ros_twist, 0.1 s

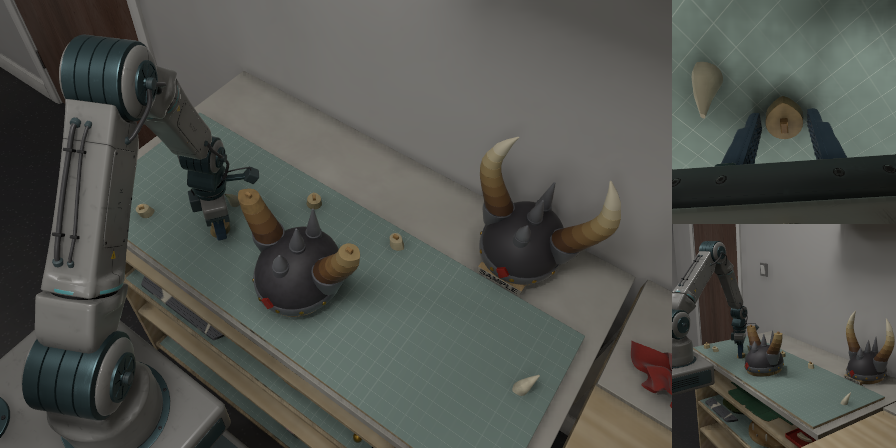R 472 194 33, 0 0 -100, -59 -81 0, 46. Base. Camera 9 -441 1042, 49 34 -80, 59 -80 2

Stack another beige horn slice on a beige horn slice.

twist: {linear: {x: 0.000, y: 0.000, z: 0.000}, angular: {x: 0.00, y: 0.00, z: 0.00}}
gripper: {position: 0.046}
cmd_vel: {linear: {x: 0.000, y: 0.000}, angular: {z: 0.00}}
